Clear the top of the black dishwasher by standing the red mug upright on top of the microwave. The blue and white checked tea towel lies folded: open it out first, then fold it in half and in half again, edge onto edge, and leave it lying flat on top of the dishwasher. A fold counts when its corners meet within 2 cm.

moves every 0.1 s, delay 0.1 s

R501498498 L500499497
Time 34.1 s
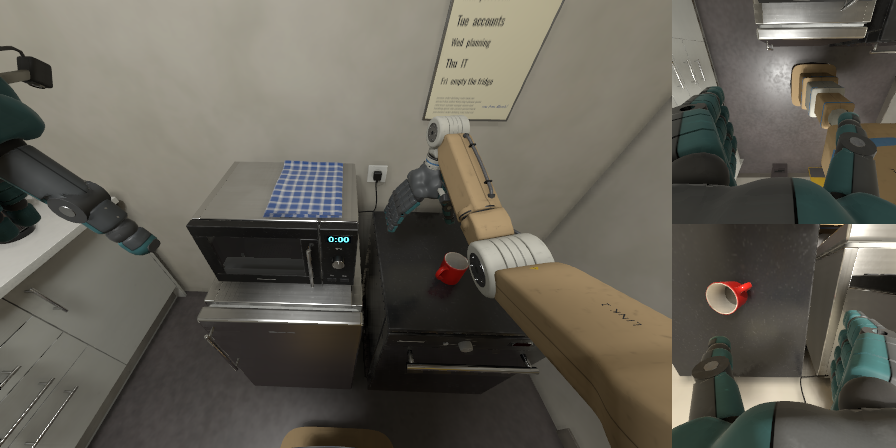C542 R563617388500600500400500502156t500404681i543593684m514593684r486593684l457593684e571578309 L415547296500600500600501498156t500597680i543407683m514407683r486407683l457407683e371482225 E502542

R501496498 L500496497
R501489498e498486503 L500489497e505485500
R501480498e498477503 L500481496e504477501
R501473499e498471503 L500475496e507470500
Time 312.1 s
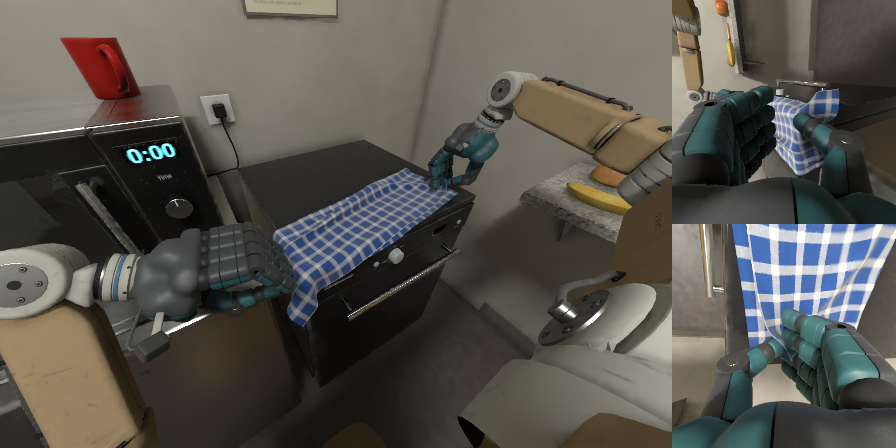C540 R583587412482596523434471569000t500488680i543507684m514507684r486507684l457507684e615535316 L468580310583543534463590477026t500527680i543476683m514476683r486476683l457476683e434616241 E469539

L476487478500497500500
L471484479500494502500
L467481478499491503500
L465479478498490504500
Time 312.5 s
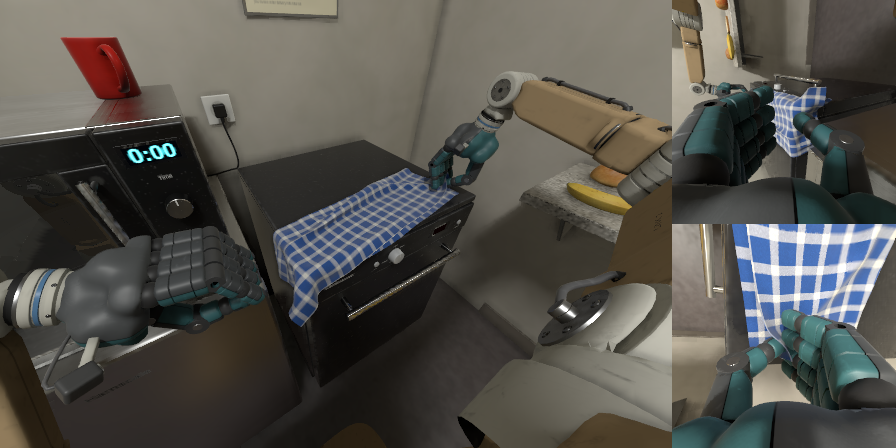C540 R583587412482596523434471569000t500488680i543507684m514507684r486507684l457507684e616535317 L457574302579545540463589474026t500527680i543476683m514476683r486476683l457476683e414615233 E469539

L466479478498490504500
L471481482499490503500
L478485486499491502500
L489491492500495501500
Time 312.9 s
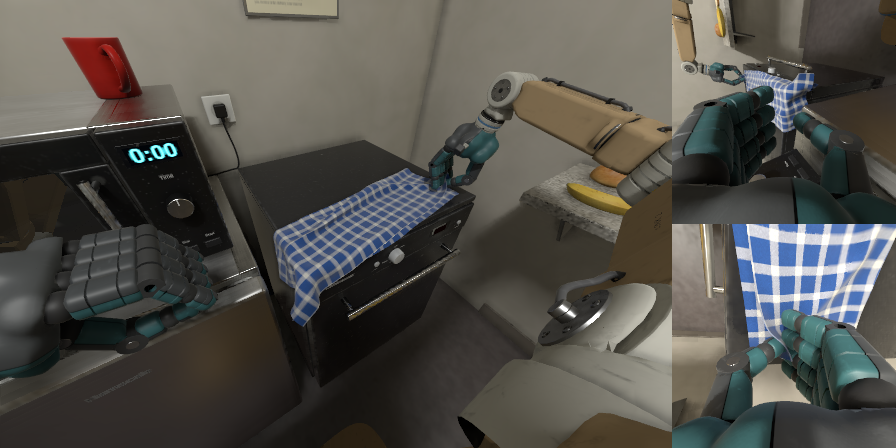C540 R583587413482596523434471569000t500488680i543507684m514507684r486507684l457507684e616536317 L444567294569551551462586465026t500527680i543476683m514476683r486476683l457476683e383600216 E469539

hold
hold
L499499499
hold
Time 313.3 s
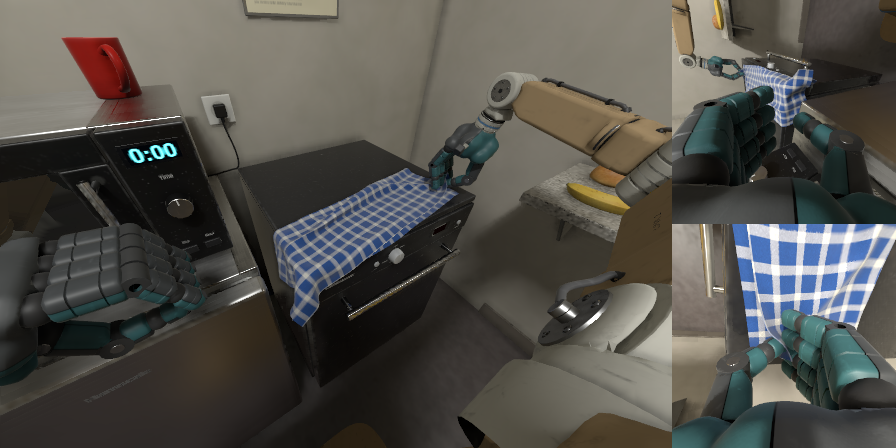C540 R583587413482596523434471569000t500488680i543507684m514507684r486507684l457507684e616536317 L443565293568551553463586465026t500527680i543476683m514476683r486476683l457476683e377595211 E469539

hold
L498499498
L497499498
hold
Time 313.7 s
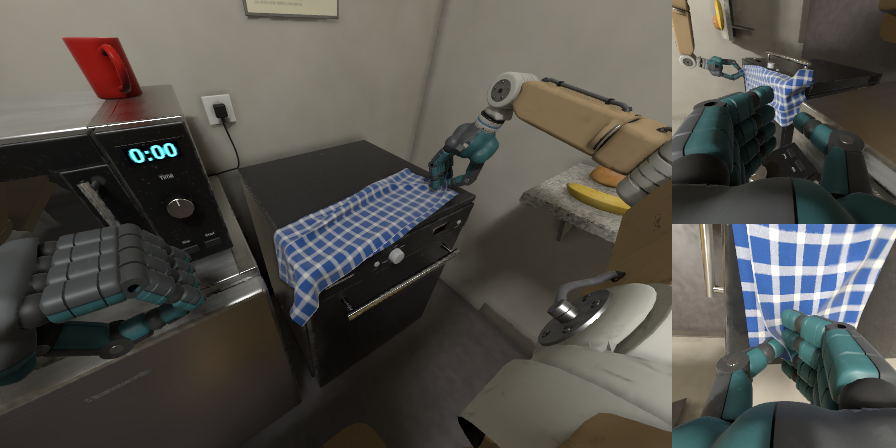C540 R583587413482596523434471569000t500488680i543507684m514507684r486507684l457507684e616536317 L442566293568551553463586465026t500527680i543476683m514476683r486476683l457476683e377595210 E469539

hold
hold
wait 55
R501497494
R502497490
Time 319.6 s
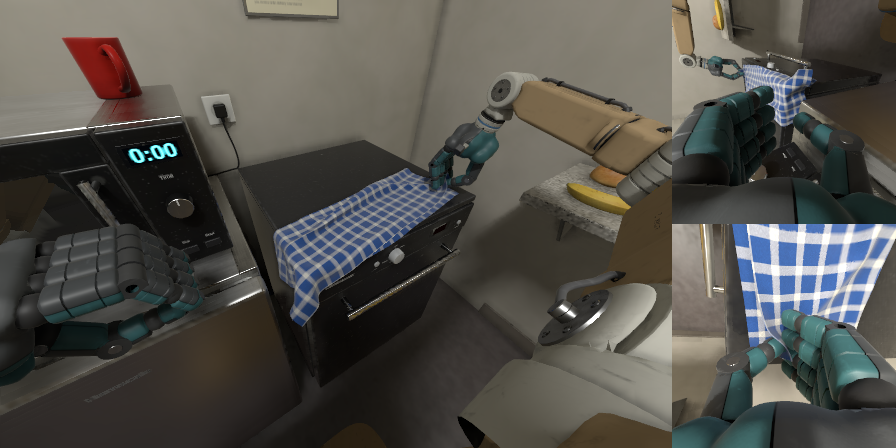C540 R583587413482596523434471569000t500488680i543507684m514507684r486507684l457507684e616536317 L442566293568551553463586465026t500527680i543476683m514476683r486476683l457476683e376595209 E469539

R502497488
R502497489i500490496m500490496r500490496
Rt500512493i500498497m500498497r500498497l500498497
R501497495t500494498i500512499m500510499r500510499l500512499
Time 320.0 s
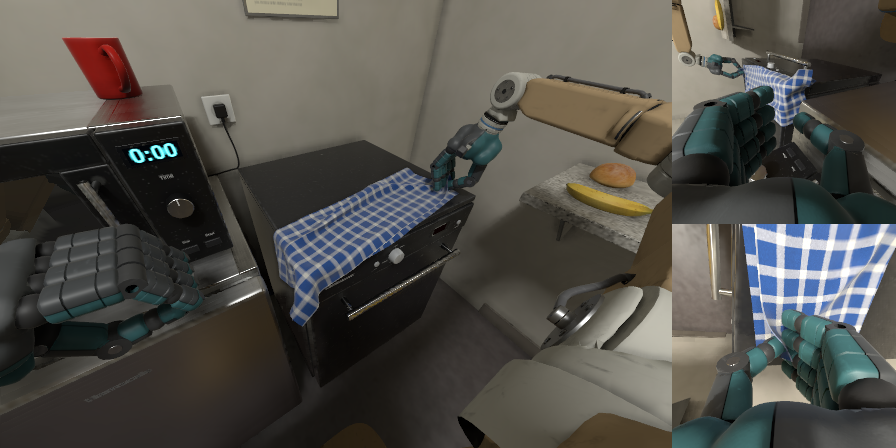C540 R584587410482596524434471569000t500488680i543507684m514507684r486507684l457507684e618528314 L442566293568551553463586465026t500527680i543476683m514476683r486476683l457476683e376595210 E469539

Rt500481501i500519500m500518500r500518500l500519500
Rt500478502i500518501m500515500r500515500l500518501
Ri500513500m500514500r500514500l500513500
Rt500490500i500507500m500507500r500507500l500507500
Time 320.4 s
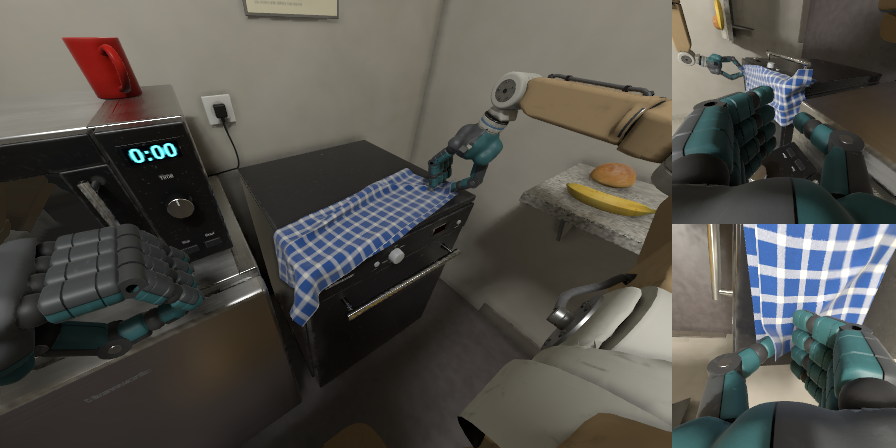C540 R584587409482596523434471569024t500474680i543524684m514524684r486524684l457524684e618527313 L442566293568551553463586465026t500527680i543476683m514476683r486476683l457476683e376595210 E469539

hold
Rt500498500
hold
R501497496t500497500i500503500m500503500r500503500l500503500
R501490496t500492500i500509500m500509500r500509500l500509500
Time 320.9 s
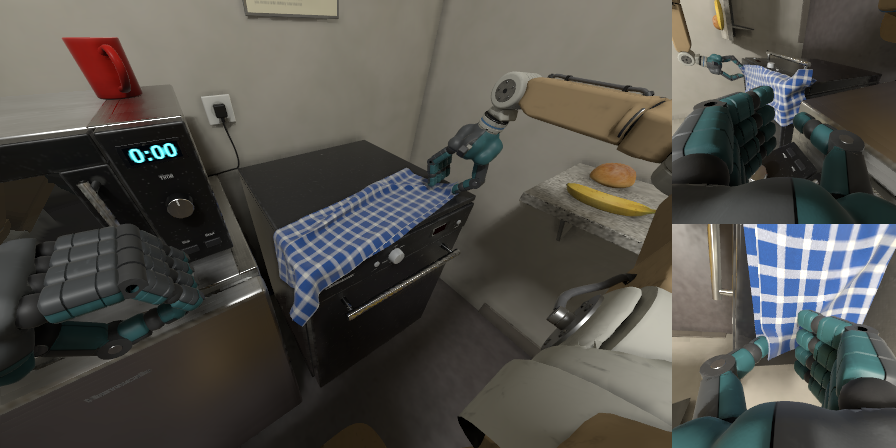C540 R584587409482596523434471569036t500468680i543529683m514529683r486529683l457529683e618527313 L442566293568551553463586465026t500527680i543476683m514476683r486476683l457476683e376595210 E469539

R501482496t500486500i500514500m500514500r500514500l500514500
R501474495t500483500i500517500m500517500r500517500l500517500
R501471494t500481500i500518500m500518500r500518500l500518500
R501472494t500483500i500514500m500514500r500514500l500514500
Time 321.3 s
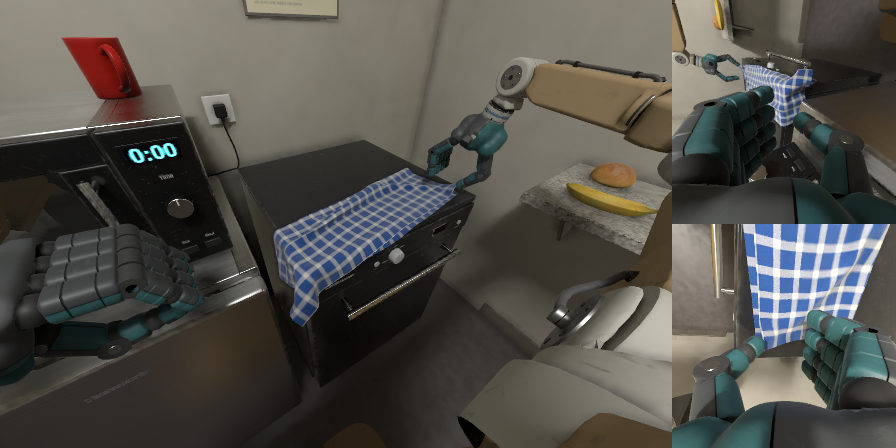C540 R584579409482596524434471569063t500455681i543545684m514545684r486545684l457545684e617524313 L442566293568551553463586465026t500527680i543476683m514476683r486476683l457476683e376595209 E469539

R502476494i500509500m500509500r500509500l500509500
R502486495
hold
R500499495
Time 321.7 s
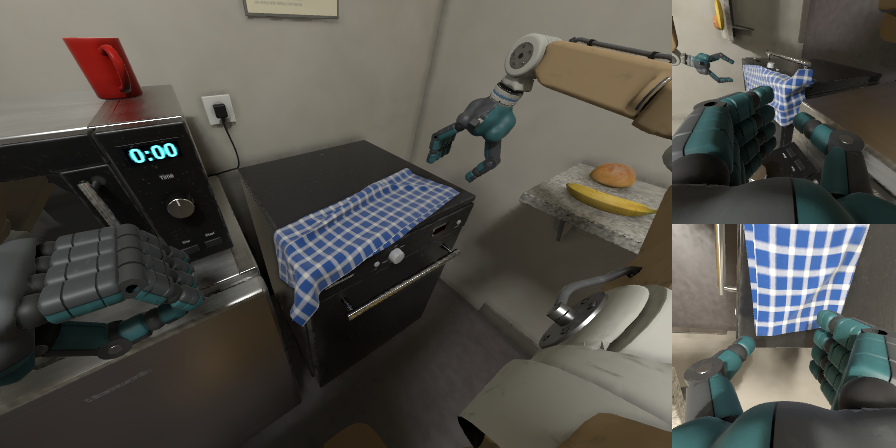C540 R585571409482596524434471569087t500442681i543556684m514556684r486556684l457556684e616521313 L442566293568551553463586465026t500527680i543476683m514476683r486476683l457476683e376595210 E469539

hold
hold
R501496495 L499496498
R501492496e500509505 L500492498e504498507
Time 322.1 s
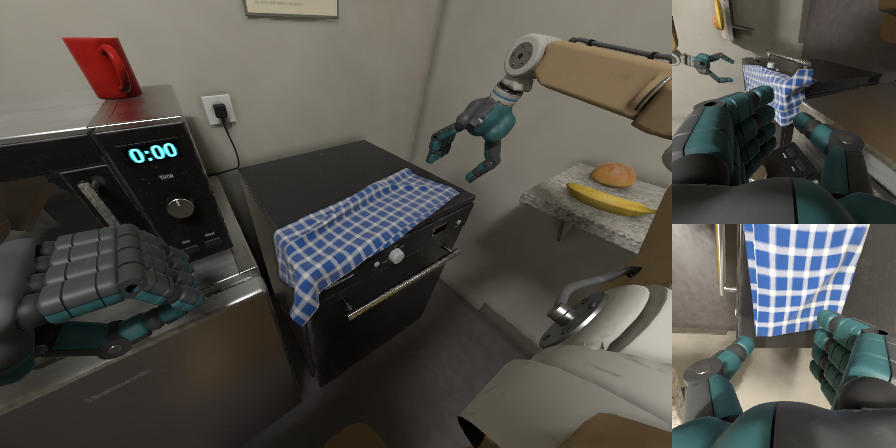C540 R584571409482596523434471569089t500441681i543556684m514556684r486556684l457556684e616521313 L442565293568551553463586465026t500527680i543476683m514476683r486476683l457476683e376595210 E469539

R501487496e500507505 L500488498e506494507
R501484495e500504505 L500484498e508490506
R501481495e500501506 L499480498e508487506
R500477496e499499507 L499477498e508483507
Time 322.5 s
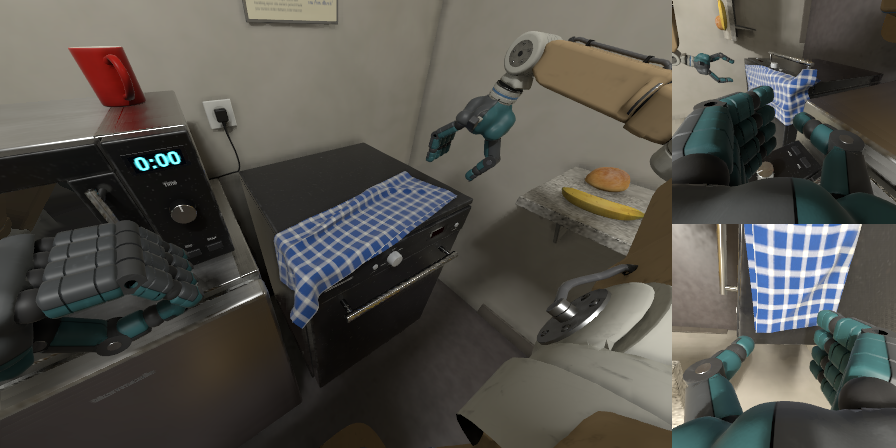C540 R584571410482596524434471569089t500441681i543556684m514556684r486556684l457556684e616525315 L441565294568551553463586465026t500527680i543476683m514476683r486476683l457476683e376595211 E469539

R500473496e497498507 L499474498e506480508
R500472496e496497508 L499472498e504479508
R500475496e496495507 L499475498e506481507
R500477496e496494507 L499477498e507483507
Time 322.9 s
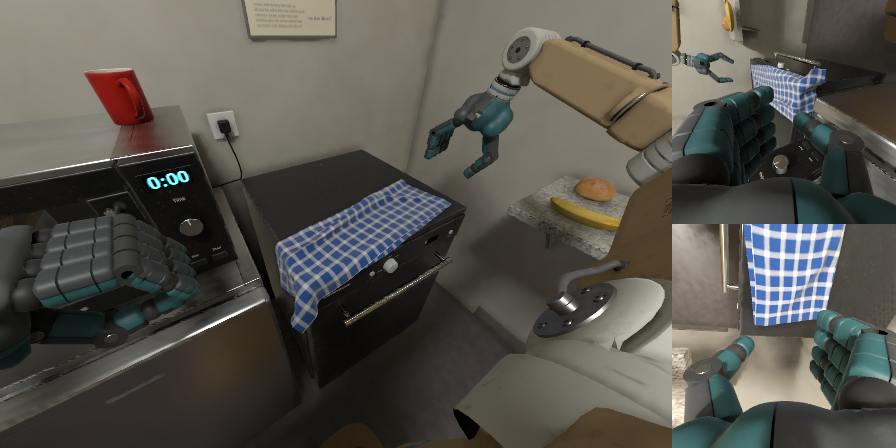C540 R583569411482595524434470569089t500441681i543556684m514556684r486556684l457556684e614530318 L440563296568551552463586465026t500527680i543476683m514476683r486476683l457476683e376595213 E469539

R501479497e496494506 L499479498e508485506
R500479497e496493506 L499478498e508484506
R500478497e496491506 L500478498e508483506
R500476497e495490506 L500477498e507482507
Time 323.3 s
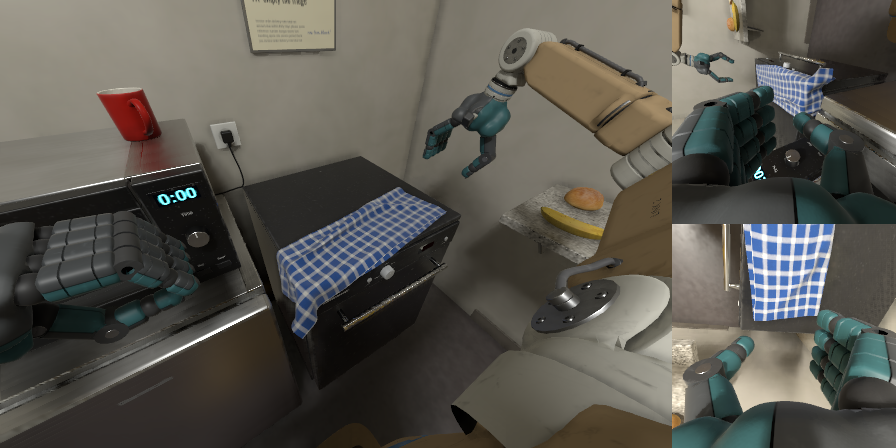C540 R582569412482596524434471569089t500441681i543556684m514556684r486556684l457556684e613533320 L439563297568551552463586465026t500527680i543476683m514476683r486476683l457476683e376596215 E469539

R501477497e495490506 L499478498e507483506
R500477497e495489506 L499477498e506482506
R500478497e495489506 L499478498e507483506
R500478497e495489505 L499478498e507483506
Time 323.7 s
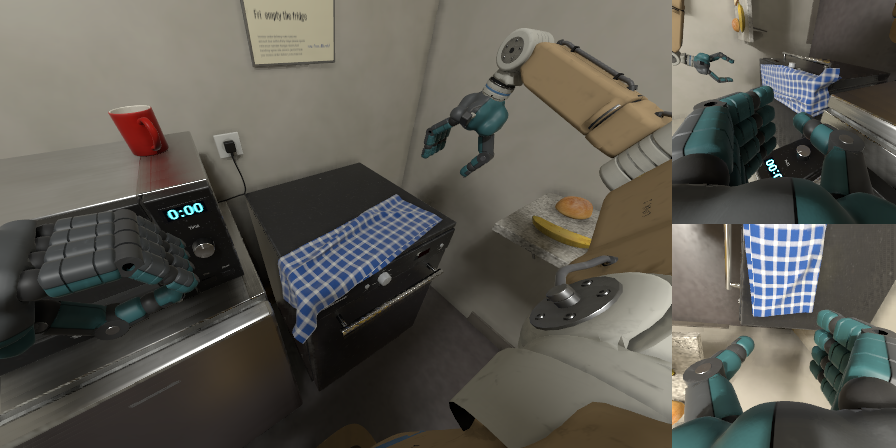C540 R581569414482596524434471569089t500441681i543556684m514556684r486556684l457556684e612535322 L439563298568551552463586465026t500527680i543476683m514476683r486476683l457476683e377596216 E469539

R500478497e495489506 L499478498e506483506
R500477497e495488506 L499477498e506482507
R500478497e495488505 L499478498e507483506
R500478497e495487505 L500478498e507483506
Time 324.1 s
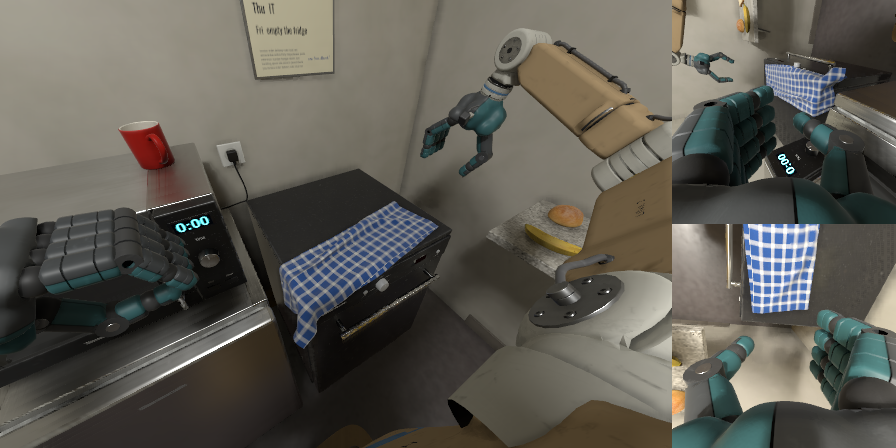C540 R581569414482596523434471569089t500441681i543556684m514556684r486556684l457556684e611537323 L438563299568551552463586465026t500527680i543476683m514476683r486476683l457476683e377596217 E469539

R500477497e495487506 L500477498e506482507
R500477497e495487506 L499478498e506482506
R500478497e495487506 L499479498e506482506
R500478497e495487506 L499479498e505483506
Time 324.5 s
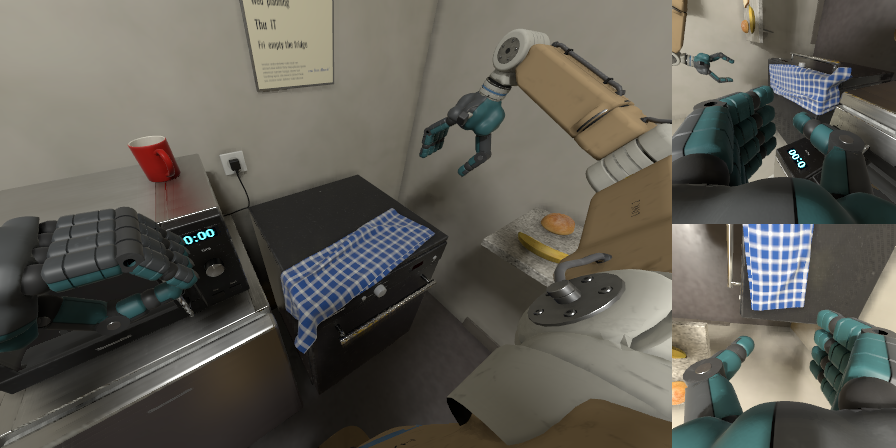C540 R580570415482596523434471569089t500441681i543556684m514556684r486556684l457556684e610538324 L438564300568551552462586465026t500527680i543476683m514476683r486476683l457476683e378597218 E469539

R500479497e495488505 L499479498e505484506
R500480497e495488505 L499480498e505484506
R500481497e495488505 L499480498e506484506
R500479497e495487505 L499479498e506483506
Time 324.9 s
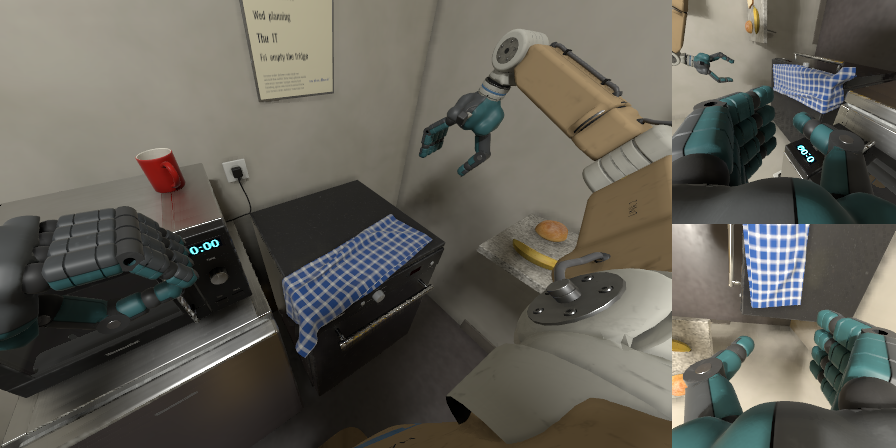C540 R580570415482596523434471569089t500441681i543556684m514556684r486556684l457556684e610538324 L438564300568551552463586465026t500527680i543476683m514476683r486476683l457476683e378597218 E469539

R500478497e495486506 L499479498e505483506
R500478497e494487506 L499479498e505483506
R500480497e494488506 L499480498e505484506
R500481497e495488505 L499480498e506484506
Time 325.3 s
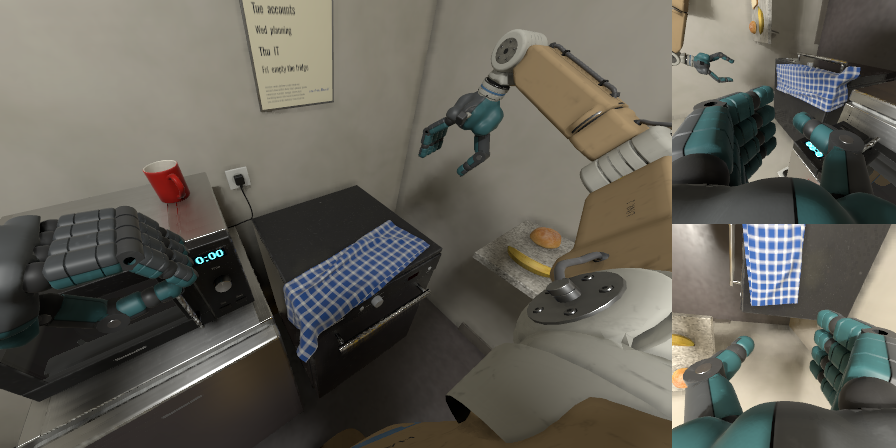C540 R580570416482596523434471569089t500441681i543556684m514556684r486556684l457556684e609538325 L437564300568551552463586465026t500527680i543476683m514476683r486476683l457476683e378597218 E469539

R500483497e496487504 L500483498e508487505
R500486497e496489504 L500487498e509490504
R500491497e496495504 L499492497e508495504
R500495497 L499496497
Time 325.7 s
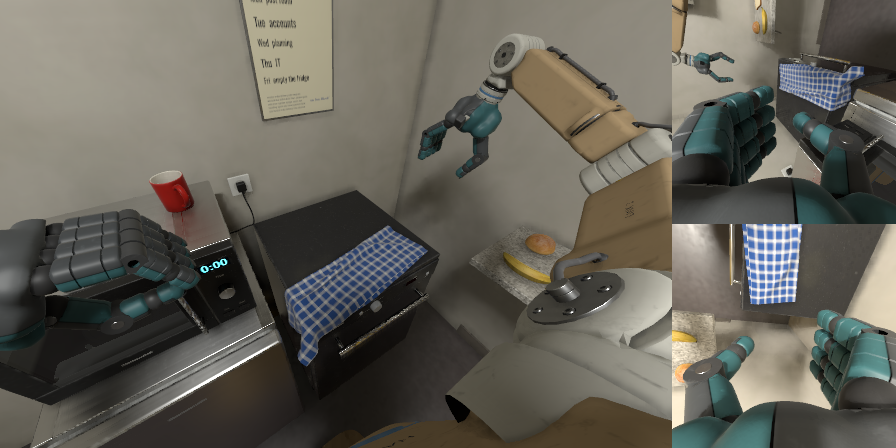C540 R580572416482596523434471569089t500441681i543556684m514556684r486556684l457556684e609539325 L437566301568551552463586465026t500527680i543476683m514476683r486476683l457476683e379598218 E469539

hold
hold
R489502493t500505500i500495500m500495500r500495500l500495500 L499497498
R477508489501500501500t500511500i500489500m500489500r500489500l500489500
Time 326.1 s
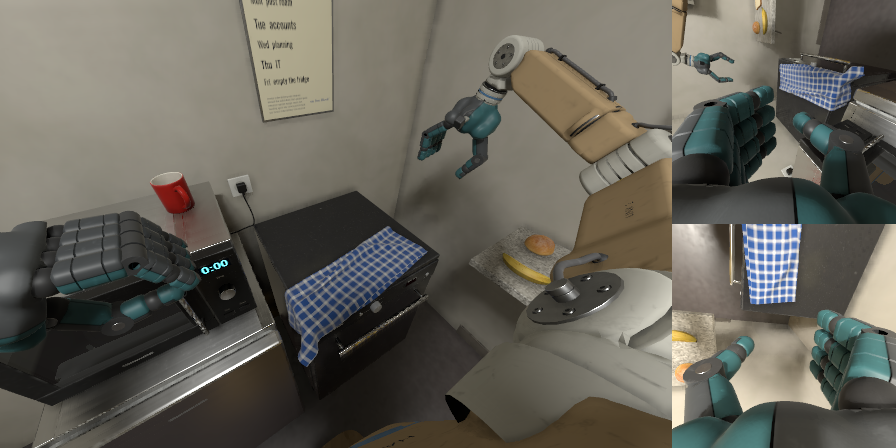C540 R579572416482596524434471569089t500441681i543556684m514556684r486556684l457556684e609538324 L437566301568551552463586464026t500527680i543476683m514476683r486476683l457476683e380598218 E469539

R468513485502501501500t500512500i500488500m500488500r500488500l500488500
R464514484503501502500t500512500i500488500m500488500r500488500l500488500
R460518482502501503500t500502500i500499500m500499500r500499500l500499500
R458520482502501503500t500509498i500496499m500496499r500496499l500496499
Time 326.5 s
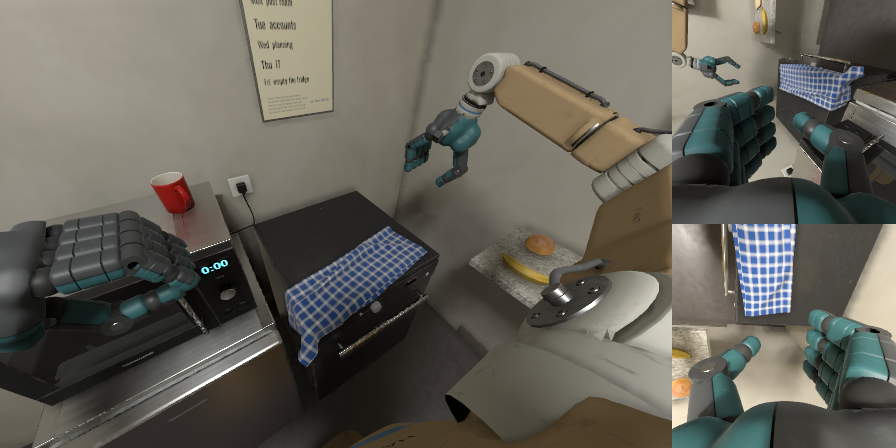C540 R565579411481595526435468569065t500452681i543543684m514543684r486543684l457543684e612539321 L437566301568551552463586465026t500527680i543476683m514476683r486476683l457476683e380598218 E469539

R456522482502501503500t500504500i500496500m500496500r500496500l500496500
R455523481503501503500t500505500
R457524481503501503500t500507500i500497500m500497500r500497500l500497500
R458524481502501503500t500502500i500499500m500499500r500499500l500499500
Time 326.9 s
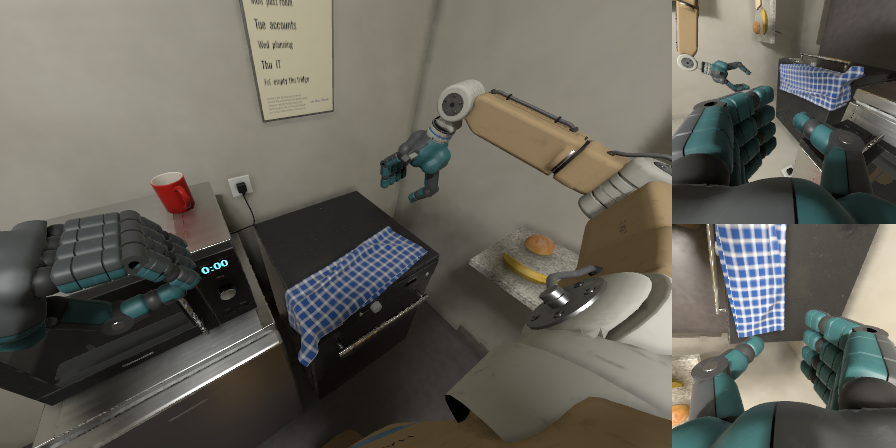C540 R546589403479593530438463569057t500457680i543539684m514539684r486539684l457539684e612547321 L437566301568551552463586465026t500527680i543476683m514476683r486476683l457476683e380598218 E469539

R458524481501501503500
R458525481
R458526481498500499500
R457526481497500498500
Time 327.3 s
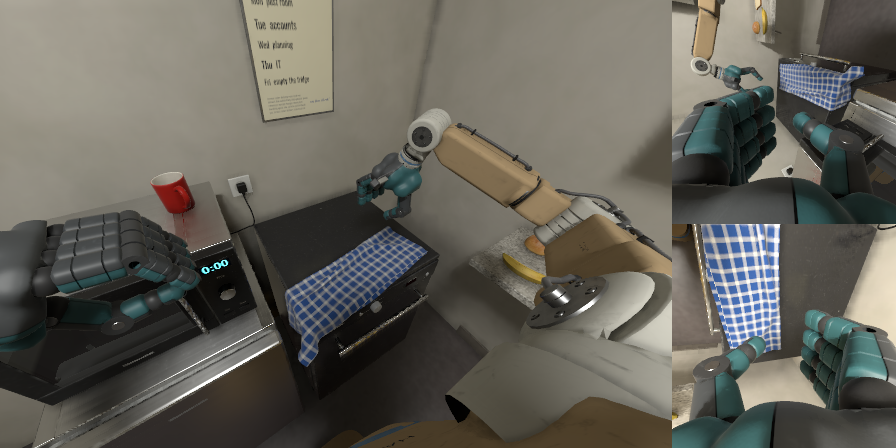C539 R529601396477592532440461570055t500458680i543539684m514539684r486539684l457539684e605565324 L437566301568551552462586465026t500527680i543476683m514476683r486476683l457476683e380598218 E469539

R457526481496499498500
R459527480496499497500
R460527480496499497500
R461528480496500497500
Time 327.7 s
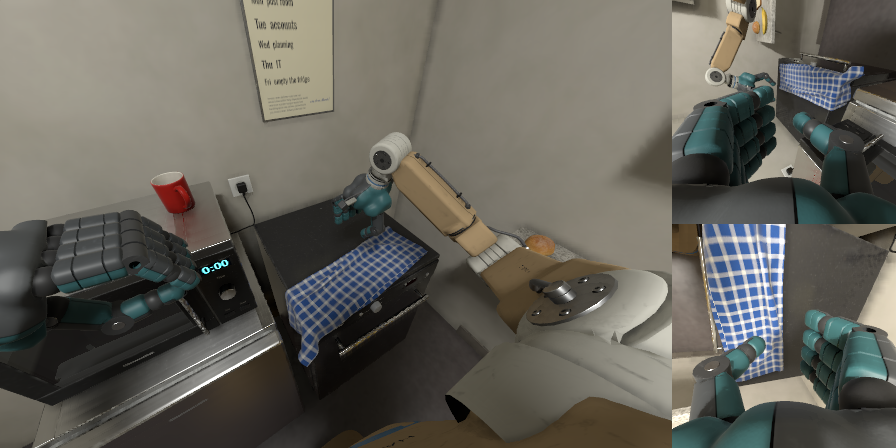C540 R511613388480594526438467572055t500458680i543539684m514539684r486539684l457539684e583590326 L438566301568551552463586464026t500527680i543476683m514476683r486476683l457476683e380598218 E469539

R461530480496500497500
R462530482496500497500
R463532483497499497500
R465534484497499497500
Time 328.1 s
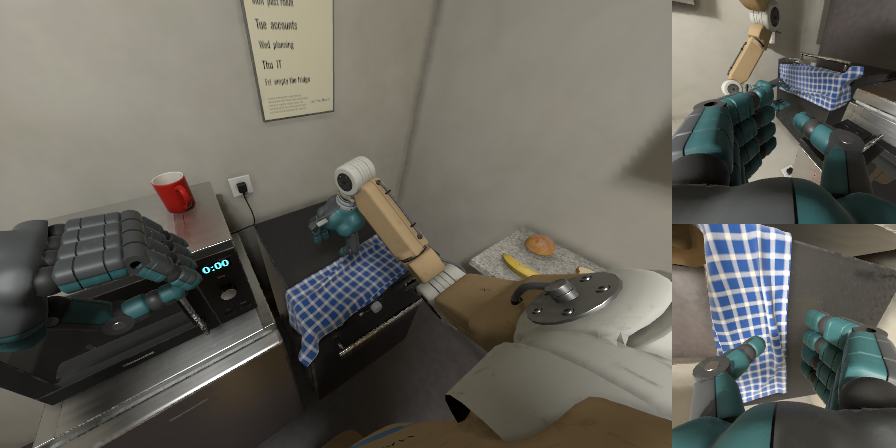C540 R495627381484597520437474573055t500458680i543539684m514539684r486539684l457539684e558606320 L438566301568551552463586465026t500527680i543476683m514476683r486476683l457476683e381598219 E469539

R469533486497500498500
R474530489497500498500
R480527493496500497500
R484523495496500497500
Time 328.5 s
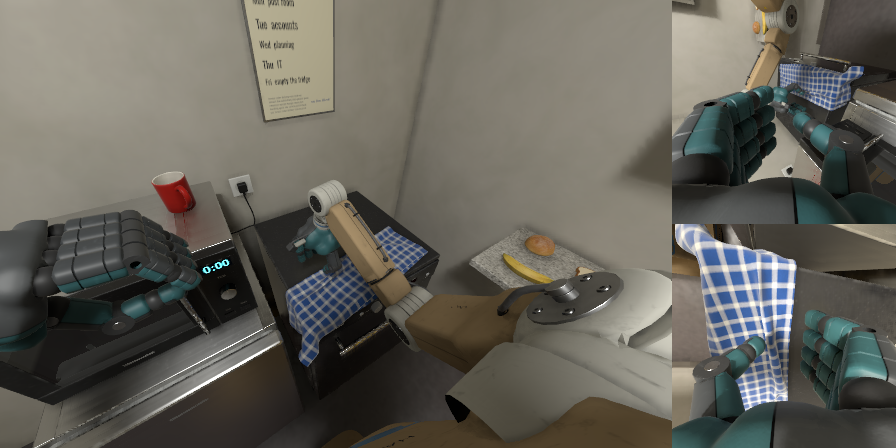C539 R482641376488598515436481574055t500458680i543539684m514539684r486539684l457539684e541614311 L438566301568551553463586465026t500527680i543476683m514476683r486476683l457476683e381598219 E469539

R489518498496500498500
R494513498497500498500
R498506499498500499500
hold
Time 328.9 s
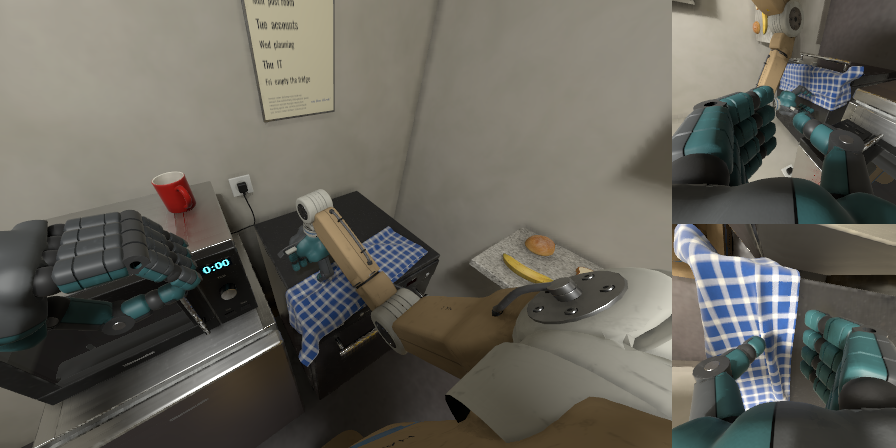C540 R478649375493599509435488575055t500458680i543539684m514539684r486539684l457539684e533614309 L438566301568551553463586465026t500527680i543476683m514476683r486476683l457476683e381598219 E469539

hold
hold
hold
R501499500
R501499501
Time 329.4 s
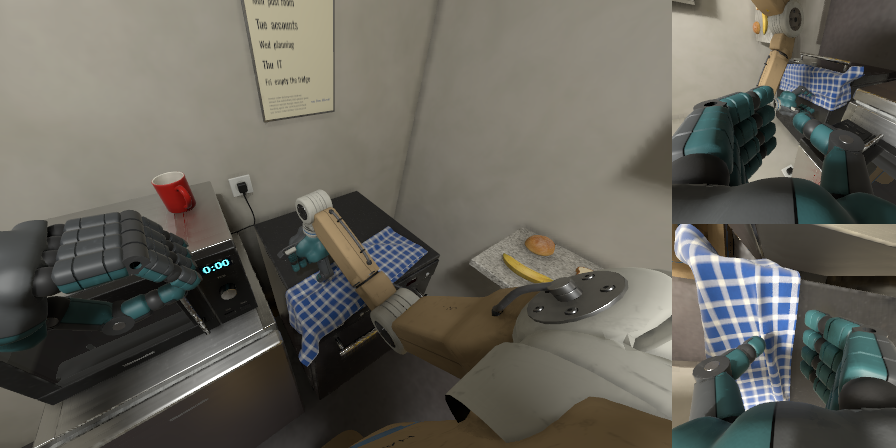C539 R478649375492599509435488575055t500458680i543539684m514539684r486539684l457539684e533614310 L438566301568551553463586465026t500527680i543476683m514476683r486476683l457476683e381598219 E469539

hold
hold
hold
R496507501499501499500t500504500i500496500m500496500r500496500l500496500
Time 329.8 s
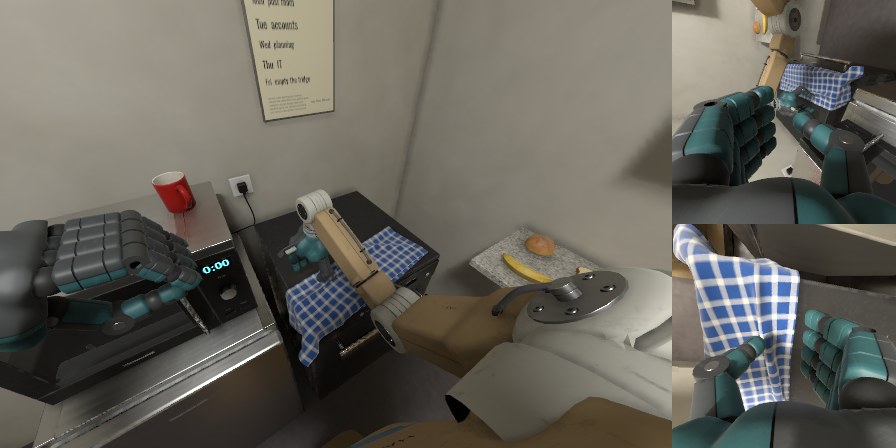C539 R478649375492599509435488575055t500458680i543539684m514539684r486539684l457539684e533614310 L438566301568551552463586465026t500527680i543476683m514476683r486476683l457476683e381598219 E469539

R492516503497502497500i500498500m500498500r500498500l500498500
R491520503496502496500t500502500i500498500m500498500r500498500l500498500
R494518503496503497500t500504500i500498500m500498500r500498500l500498500
R497516501497502498500t500509498i500495499m500495499r500495499l500495499
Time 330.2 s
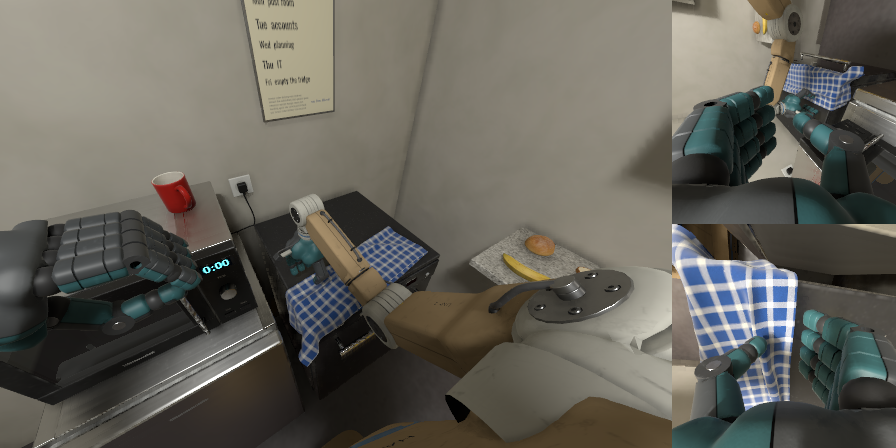C539 R475657377497600504437495577050t500461680i543537684m514537684r486537684l457537684e528612311 L438566301568551553463586465026t500527680i543476683m514476683r486476683l457476683e381598219 E469539

R499512500498501499500t500502500i500499500m500499500r500499500l500499500
R501509499500501499500t500499500
R501508499i500501500m500501500r500501500l500501500
R501508498
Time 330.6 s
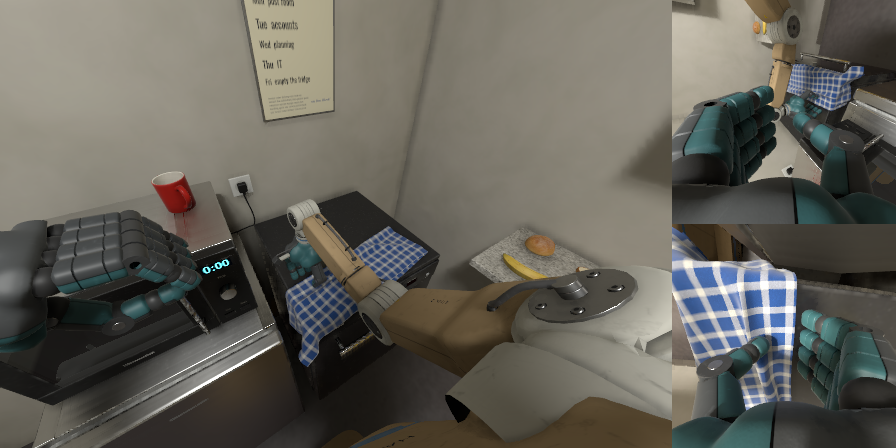C540 R474662377500600501439499579045t500464680i543535683m514535683r486535683l457535683e526610312 L438566300568551553463586465026t500527680i543476683m514476683r486476683l457476683e381598219 E469539

R501507499t500502500i500497500m500497500r500497500l500497500
R501503500t500502500i500499500m500499500r500499500l500499500
R500502501t500507499i500498500m500498500r500498500l500498500
R500502502500500501500t500504500i500496500m500496500r500496500l500496500
